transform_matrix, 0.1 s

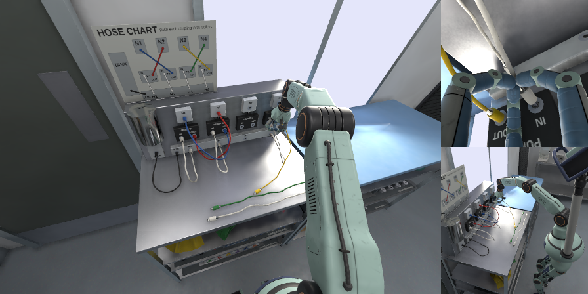R 657 -271 128, 20 1 -98, 84 51 18, 0, tips 0 -7 134, 10 5 135, -6 2 134. Base. Head -15 45. Camera 50 189 696, 68 -18 -71, -26 -97 0
matrix: -0.505 0.840 0.200 0.657 0.858 0.514 0.008 -0.271 -0.096 0.175 -0.980 0.128; gripper: 0.000; thumb: 0.000 -0.007 0.134; index: 0.010 0.005 0.135; middle: -0.006 0.002 0.134
base: 0.000 0.000 0.000
head: -0.262 0.784

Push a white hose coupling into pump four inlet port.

matrix: -0.504 0.839 0.203 0.663 0.858 0.514 0.007 -0.272 -0.098 0.178 -0.979 0.128; thumb: 0.000 0.001 0.129; index: -0.002 -0.001 0.126; middle: 0.004 -0.002 0.126
head: -0.264 0.784
